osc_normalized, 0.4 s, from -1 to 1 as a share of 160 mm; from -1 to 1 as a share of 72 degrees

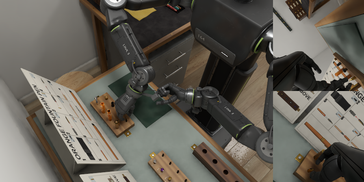R 515 -56 61, 0 0 -100, 100 0 0, 10, tips 13 23 105, 13 55 105, 5 37 63, -8 33 56, -18 33 50. L 386 -22 103, 96 -26 -14, 26 97 0, 11, tips 12 -23 104, 13 -56 105, 5 -37 62, -8 -34 55, -18 -33 50. Base. Camera 791 344 917, -37 -45 -81, -78 63 0

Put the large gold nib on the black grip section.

[-0.001, -0.001, -0.015, 0.000, 0.000, 0.000, 0.74, 0.000, 0.000, 0.000, 0.000, 0.000, 0.000, 0.000, 0.000, 0.000, 0.000, 0.000, 0.000, 0.000, 0.000, 0.000, 0.000, 0.000, 0.000, 0.000, 0.000, 0.000, 0.74, 0.000, 0.000, 0.000, 0.000, 0.000, 0.000, 0.000, 0.000, 0.000, 0.000, 0.000, 0.000, 0.000, 0.000, 0.000, 0.000, 0.000, 0.000]
